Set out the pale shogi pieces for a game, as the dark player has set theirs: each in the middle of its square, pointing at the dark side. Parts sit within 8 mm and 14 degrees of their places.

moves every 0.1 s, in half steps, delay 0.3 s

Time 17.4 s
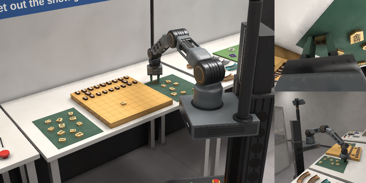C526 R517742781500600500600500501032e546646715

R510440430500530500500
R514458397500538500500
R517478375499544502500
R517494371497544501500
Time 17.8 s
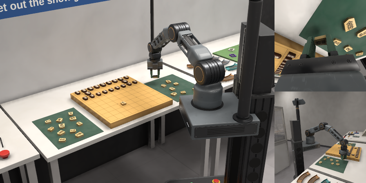C526 R517730778500600500600500494032e547636711

R518502369498544499500
R519502372498542499500
R520500370498544499500
R520500370497544501500
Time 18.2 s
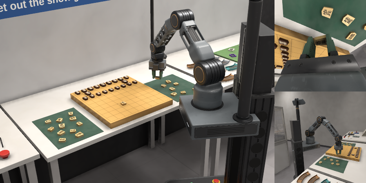C526 R521724752500600501592501462032e550613695

R517504375499544502500
R515510388500542500500
R512514415498536499500
R509516442498526499500
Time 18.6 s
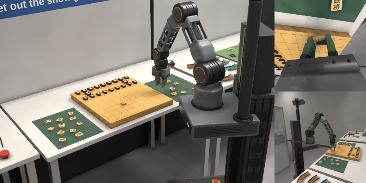C526 R525724725500600500576500435032e552603682

R504512472497514501500
hold
hold
hold
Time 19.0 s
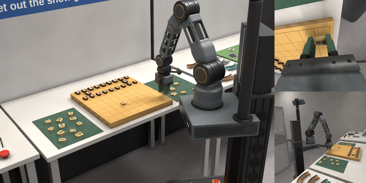C526 R527726710500600500560500420032e551601678

hold
hold
R499514502
R499526502
R501530503
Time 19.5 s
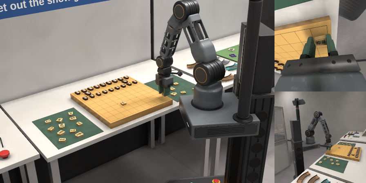C526 R527727708500600499559500419032e551601678

R502524501
R500516500
R498510499502502501510
R500504500502502501509
